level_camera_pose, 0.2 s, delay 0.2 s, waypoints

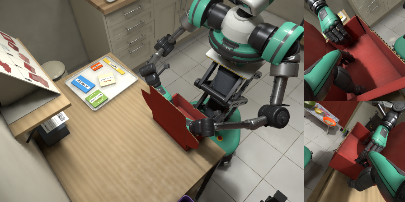R 49 931 660, 5 100 -4, 63 -6 -78, 36, tips 15 21 125, 20 72 125, 4 72 125, -13 73 121, -27 75 109. L 132 948 521, -2 100 0, 68 1 -73, 83, tips 15 3 124, 21 -95 126, 4 -97 125, -12 -96 121, -28 -97 106. Base. Camera 1785, -2 80 60, 100 3 0
R512733415505600496563494422036t500500500i500500500m500500500r500500500l500500500 L533737380498600500568501427083t500500500i500500500m500500500r500500500l500500500 B500500500

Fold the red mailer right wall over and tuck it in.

R512735415505600496563493423036i501499500m499499501 L533740380499600501569501428081t500499500i500501500m500501501
